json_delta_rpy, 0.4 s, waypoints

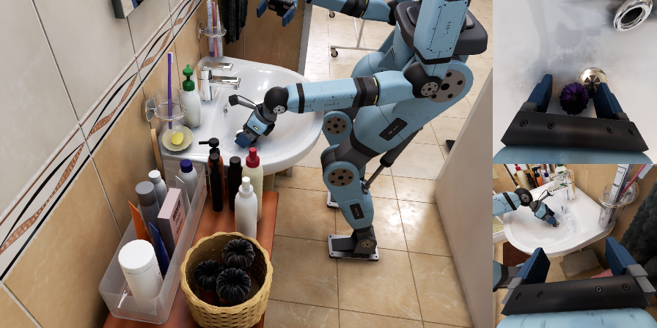R 458 -90 224, 41 85 -33, 91 -40 11, 94. L 489 321 1, 54 -9 -84, -17 -98 0, 70. Camera 354 1213 701, 11 -73 -67, -99 -15 0

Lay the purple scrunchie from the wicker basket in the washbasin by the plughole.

{"right": {"position": {"x": 0.1, "y": 0.1, "z": -0.1}}, "left": {"position": {"x": -6.9, "y": 2.0, "z": 19.9}, "rotation": {"roll": -0.1, "pitch": -0.1, "yaw": -0.1}}}
